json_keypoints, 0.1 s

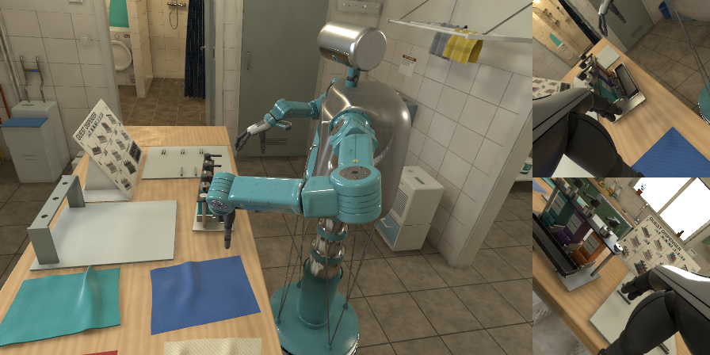R 383 -190 132, 18 9 -98, 87 46 20, 96, tips 15 -12 123, 21 106 124, 4 106 126. L 354 392 153, -1 -1 -100, -35 94 0, 96, tips 15 12 123, 24 -106 124, 6 -106 125. Base. Camera 189 1096 740, 8 -87 -49, -99 -13 8
{"right": {"points": [362.1, -200.8, 249.9, 332.9, -217.0, 120.8, 433.4, -163.6, 143.5], "thumb": [14.8, -11.9, 123.1], "index": [21.3, 105.5, 124.3], "middle": [3.9, 106.1, 125.5]}, "left": {"points": [354.9, 392.4, 273.4, 333.6, 446.0, 153.3, 374.6, 337.5, 153.6], "thumb": [15.0, 11.9, 123.0], "index": [23.8, -105.8, 124.3], "middle": [6.2, -106.1, 125.5]}, "base": [0.0, 0.0, 0.000]}

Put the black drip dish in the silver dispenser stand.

{"done": true}
